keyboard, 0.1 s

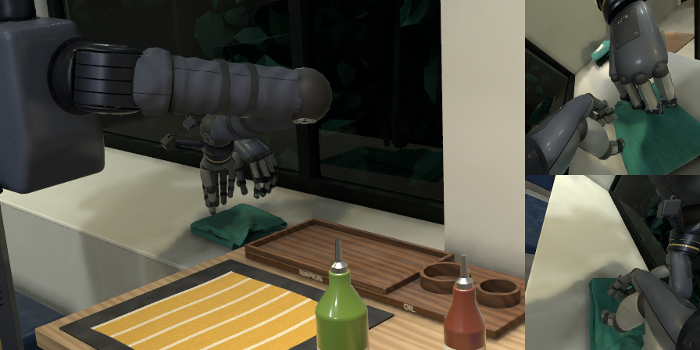R -152 570 1803, -4 100 2, -12 -3 99, 31, tips 16 24 124, 21 69 125, 4 72 125, -13 71 122, -28 73 109. L -66 570 1885, 4 100 -5, -64 6 76, 36, tips 15 -19 124, 21 -69 125, 4 -71 125, -13 -71 122, -28 -73 109. Base. Camera 652, -2 27 96, 100 7 0

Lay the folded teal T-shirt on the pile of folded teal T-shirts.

R> a2 r3 w2 e4 j1 x8 thumb 0 13 -3 index 0 -7 -1 middle 0 -4 -1 L> a2 r2 w5 x7 thumb 0 -5 -1 index 1 4 -1 middle 0 2 -1
